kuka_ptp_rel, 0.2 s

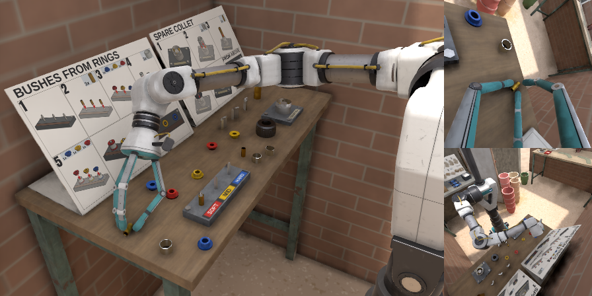R joints 82 11 -81 88 107 -63 14, 513 267 17, -30 64 -71, 63 69 35, 23, tips 0 -18 200, 16 9 200, -16 9 199. Torso joints 284. Base. Camera 16 610 573, 50 -68 -54, -80 -60 0

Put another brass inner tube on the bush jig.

GRIP(20.9)
SET_thumb({thumb_x 0.0, thumb_y 2.4, thumb_z 0.1})
SET_middle({middle_x 1.2, middle_y -0.5, middle_z 0.5})
